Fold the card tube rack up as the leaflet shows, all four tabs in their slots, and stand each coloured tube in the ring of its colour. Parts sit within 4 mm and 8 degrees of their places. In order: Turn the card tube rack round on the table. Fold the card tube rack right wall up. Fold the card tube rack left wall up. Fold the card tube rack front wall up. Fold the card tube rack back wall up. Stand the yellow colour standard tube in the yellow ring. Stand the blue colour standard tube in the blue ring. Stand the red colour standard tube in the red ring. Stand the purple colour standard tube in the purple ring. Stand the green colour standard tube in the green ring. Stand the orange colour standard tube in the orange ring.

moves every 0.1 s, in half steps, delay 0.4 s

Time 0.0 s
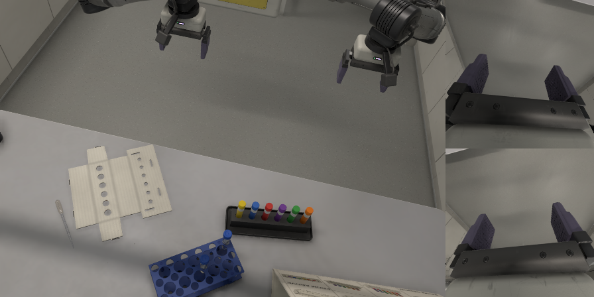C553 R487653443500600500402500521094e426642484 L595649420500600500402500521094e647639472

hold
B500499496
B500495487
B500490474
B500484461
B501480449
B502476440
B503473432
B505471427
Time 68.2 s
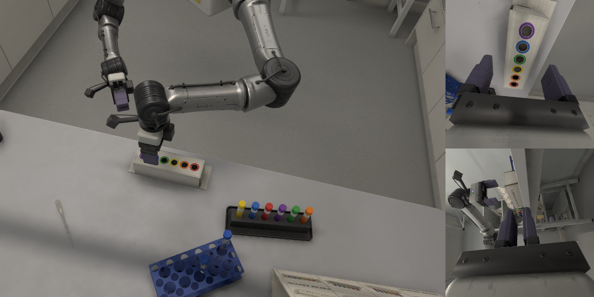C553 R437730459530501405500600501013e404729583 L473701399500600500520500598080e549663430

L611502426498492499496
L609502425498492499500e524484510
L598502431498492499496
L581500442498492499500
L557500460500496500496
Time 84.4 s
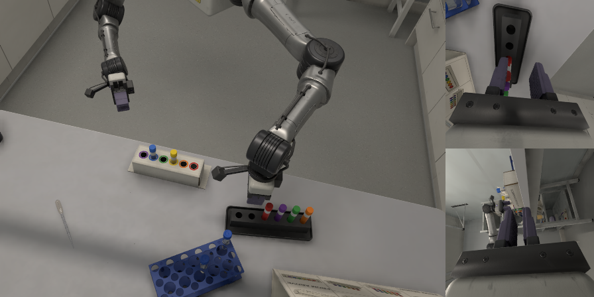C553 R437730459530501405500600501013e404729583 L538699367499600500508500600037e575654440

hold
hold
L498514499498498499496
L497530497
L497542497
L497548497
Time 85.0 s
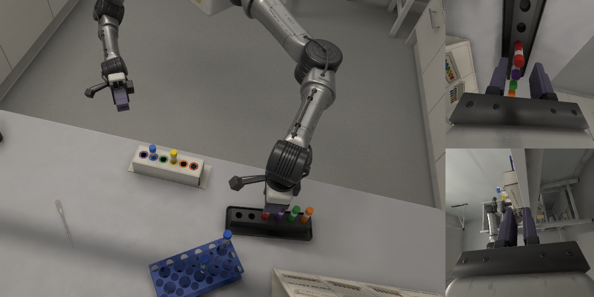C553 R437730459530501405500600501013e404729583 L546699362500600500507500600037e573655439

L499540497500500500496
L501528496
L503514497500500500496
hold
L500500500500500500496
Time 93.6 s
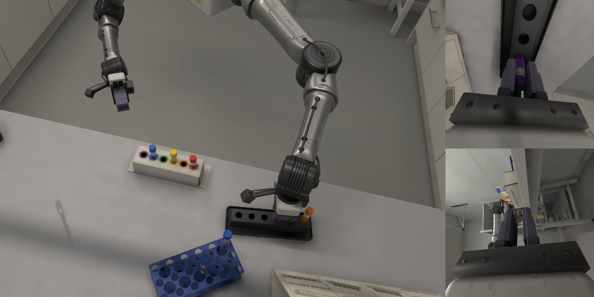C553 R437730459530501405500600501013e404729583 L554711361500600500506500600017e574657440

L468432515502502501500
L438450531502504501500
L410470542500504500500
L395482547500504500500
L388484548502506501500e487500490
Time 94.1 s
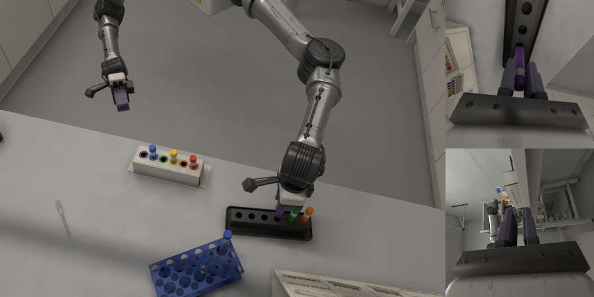C553 R437730459530501405500600501013e404729583 L552697362500600499506501600017e575654440

L388482550502506501500e478500485
L389482551501504503500
L391484551502504501500
L389484551502506501500
L388482548500506500500
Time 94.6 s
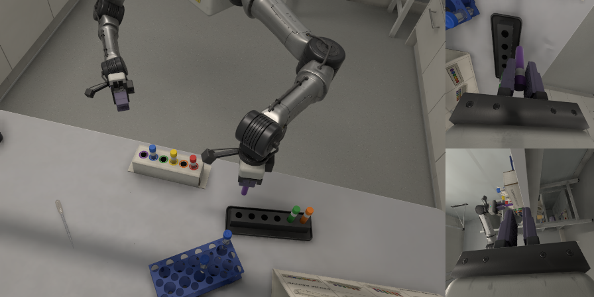C553 R437730459530501405500600501013e404729583 L527689373500600499511501599017e575653440

L388484544500506500500
L388488544502506501500
L388494548502504501500e426506475
Re496498499 L390498549500504500500
L400500546500504500500
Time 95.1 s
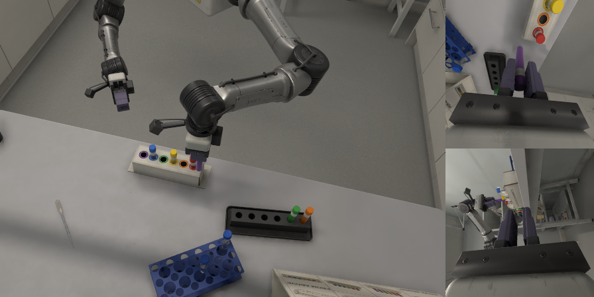C553 R437730459530501405500600501013e404729583 L497684387500600499515501599017e564655434

L413500541499504502500
L436500531499504502500
L461498521
L483500510
L495500502
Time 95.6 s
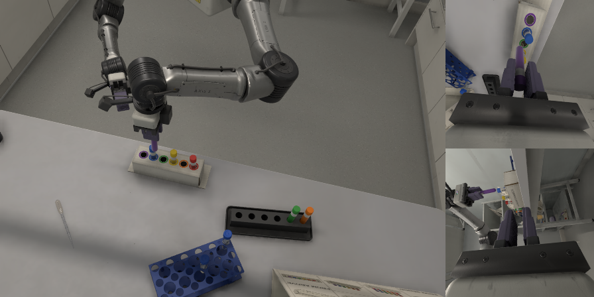C553 R437730459530501405500600501013e404729583 L469683399500600500519500598017e544657428

hold
hold
L500522504
L503544508
L503560508503500499500
L502562505
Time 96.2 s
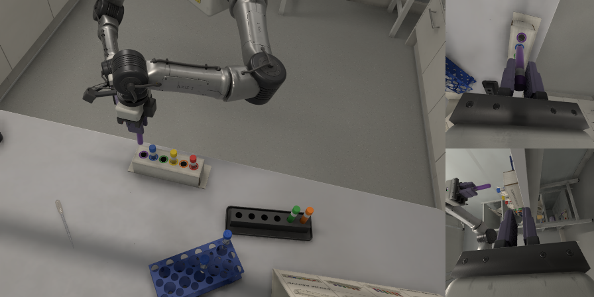C553 R437730459530501405500600501013e404729583 L461683403500600499521501598017e536658427

L501560503
L503554499
L501556498
L500558500
L499550502
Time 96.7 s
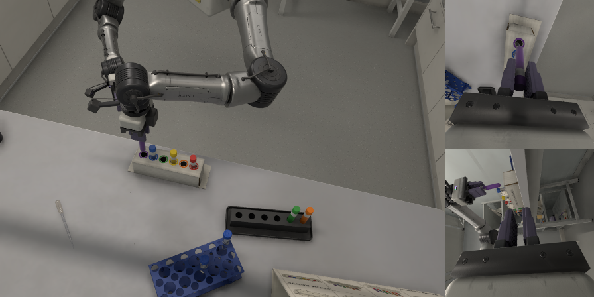C553 R437730459530501405500600501013e404729583 L462694404500600501521499598017e538663428

L499536502500500500515
L497516501
hold
hold
L500500500
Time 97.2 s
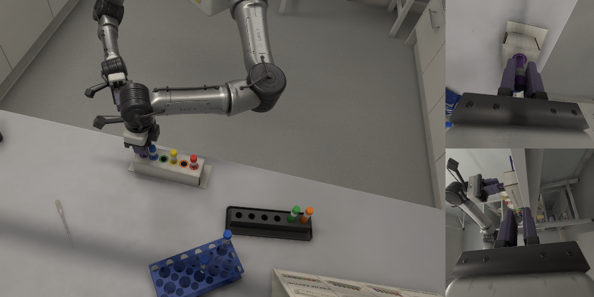C553 R437730459530501405500600501013e404729583 L462709404500600501521499598017e539668429

hold
L500498500
L501482498
L504462495500500500506
L514444493
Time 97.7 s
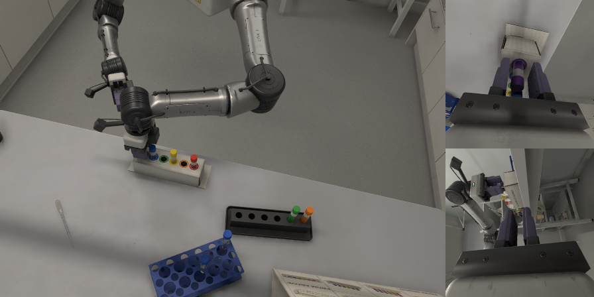C553 R437730459530501405500600501013e404729583 L461711405500600501521499598032e539669429

L528438490
L568460475500496500500
L607486459
L630502450500494500500
L633504447
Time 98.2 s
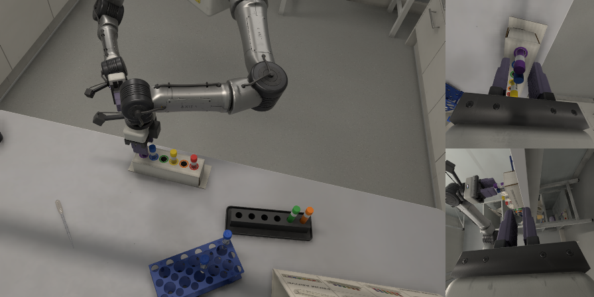C553 R437730459530501405500600501013e404729583 L463702403500600501521500598032e540666429

L627504445500496500500
L626504443500494500500
L624500442500494500500
L624496442498494499500
L624494444
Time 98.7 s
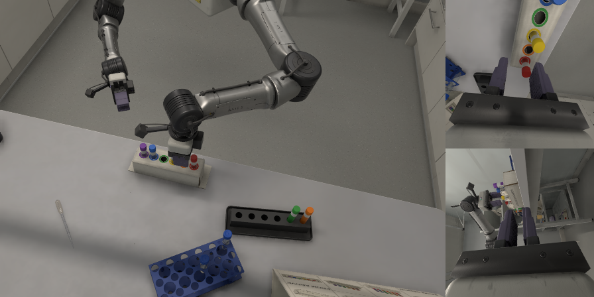C553 R437730459531501405500600501013e404729583 L493699392500600501517500599038e560660433

L622494443500496500500
L624500442501494498500
L626504443499494497500
L618506448498494499500
L603504453
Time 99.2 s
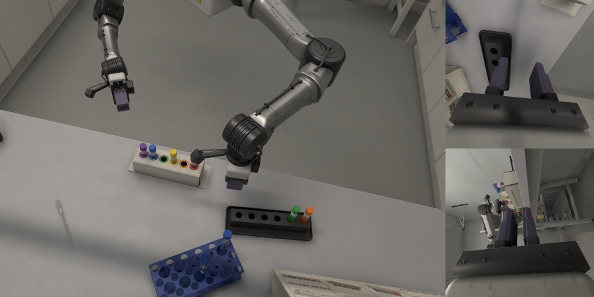C553 R437730459530501405500600501013e404729583 L527699376499600500512500599038e576654441

L572502464500498500500
L543500478
L521500491499498497500
hold
hold
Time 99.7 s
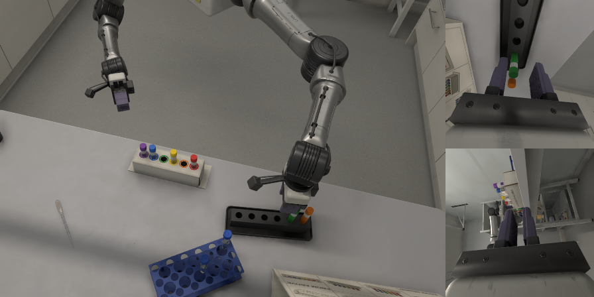C553 R437730459530501405500600501013e404729583 L558699362499600500508500600038e577653442

hold
L499512502500500500496
L502528505
L501540507
L500546506
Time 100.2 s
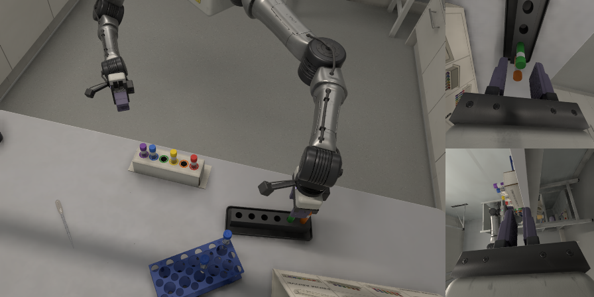C553 R437730459530501405500600501013e404729583 L562699360500600500507500600038e576654441

L499540502500500500496
L500530500
L500516500500500500496
hold
L502500501500500500496
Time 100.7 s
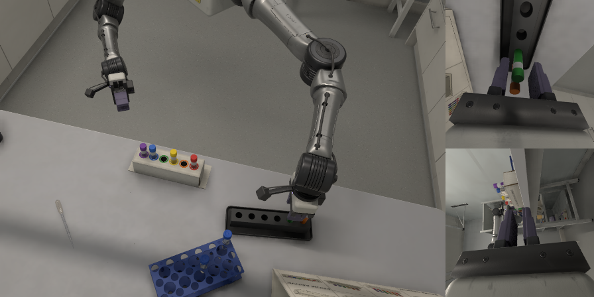C553 R437730459530501405500600501013e404729583 L562708361500600500507500600031e577655441

hold
L500500500500500500496
hold
L500500500500500500496
hold
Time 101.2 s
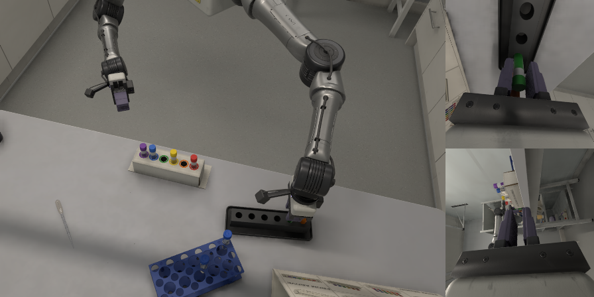C553 R437730459530501405500600501013e404729583 L562711361500600500507500600023e577656441

L500500500500500500496
L500496500
L500480500
L500460500
L499438502
L490424504
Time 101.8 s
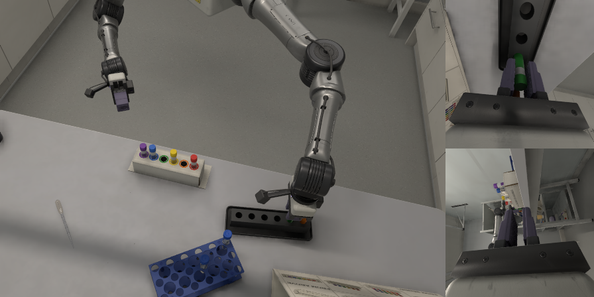C553 R437730459530501405500600501013e404729583 L562711361500600500507500600018e577656441

L458436518500502500500
L425458532500504500500
L401470544500506500500
L389472551501506503500
L383474555501506503500
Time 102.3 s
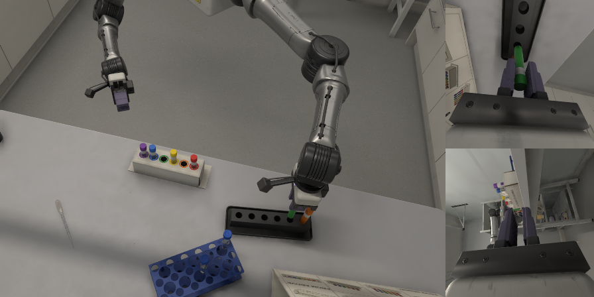C553 R437730459530501405500600501013e404729583 L561697362500600500507500600017e578653442

L383478557502504501500
Re499500502 L383476557502504501500e472506483
L383476557502506501500e464506477
L387474556502506501500
L390478555502506501500
